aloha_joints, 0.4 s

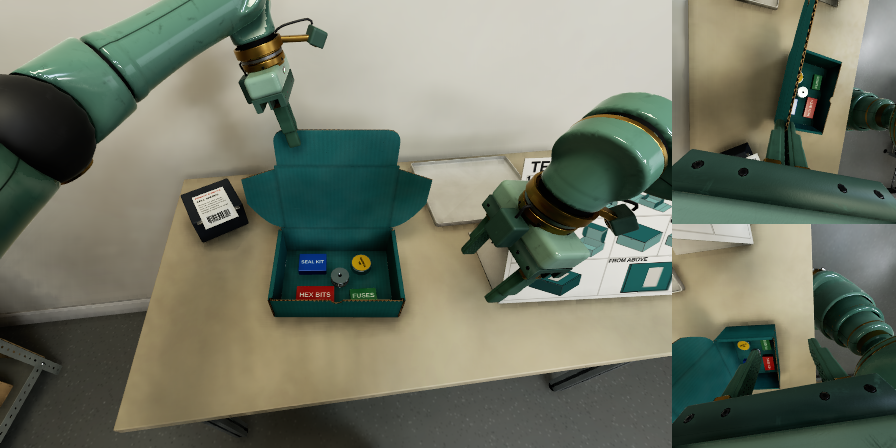R joints 88 62 -84 130 -119 97 -62, 364 -205 237, 0 21 -98, -98 -17 -4, 66. L joints 94 10 -74 46 135 -119 -11, 593 74 295, -13 -26 -96, -99 0 13, 2. Torso joints 357. Base. Head 0 50. Camera 136 0 609, 64 0 -77, 0 -100 0
[1.638, 0.175, -1.298, 0.811, 2.355, -2.079, -0.191, 0.02, 1.531, 1.081, -1.464, 2.271, -2.070, 1.687, -1.079, 0.60, 0.357, 0.000, 0.000, 0.000, 0.001, 0.873]

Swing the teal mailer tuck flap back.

[1.599, 0.333, -1.292, 1.196, 2.164, -1.896, -0.108, 0.00, 1.531, 1.082, -1.464, 2.271, -2.069, 1.687, -1.079, 0.60, 0.357, 0.000, 0.000, 0.000, 0.001, 0.873]
